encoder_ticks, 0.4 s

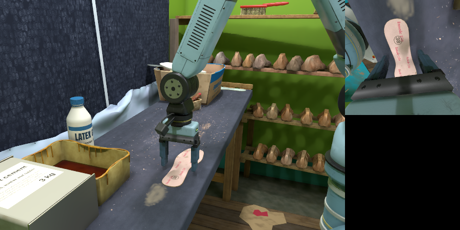R joints -72 29 -16 129 18 24 86, 410 414 25, 0 0 -100, 70 71 0, 78. Camera -236 721 403, 87 -38 -31, -40 -92 0
1224,2377,1868,3515,2258,2324,3027,78

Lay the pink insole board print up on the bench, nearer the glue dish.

1234,2394,1880,3516,2268,2305,3019,78
